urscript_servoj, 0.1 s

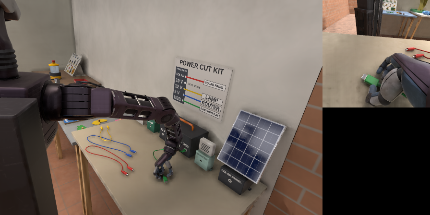R joints 66 66 -135 52 -37 79 55, 201 -478 8, -53 -14 -84, -16 98 -7, 17, tips 14 19 90, 14 60 92, 5 36 62, -8 34 55, -18 33 50. Torso joints 780. Base. Camera -455 -296 639, 91 -19 -37, -18 -98 8
servoj([1.1436, 1.1447, -2.3512, 0.9159, -0.6408, 1.3784, 0.9608])
rq_move(202)
set_thumb([0.014, 0.019, 0.090])
set_index([0.014, 0.060, 0.092])
set_middle([0.005, 0.036, 0.062])
set_ring([-0.008, 0.034, 0.055])
set_little([-0.018, 0.033, 0.050])
set_torso([0.780])
set_base([0.000, 0.000, 0.0000])

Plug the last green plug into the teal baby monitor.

servoj([1.0938, 1.1147, -2.3396, 0.8644, -0.6129, 1.3820, 0.9321])
rq_move(203)
set_little([-0.018, 0.033, 0.051])
set_base([0.000, 0.000, 0.0004])
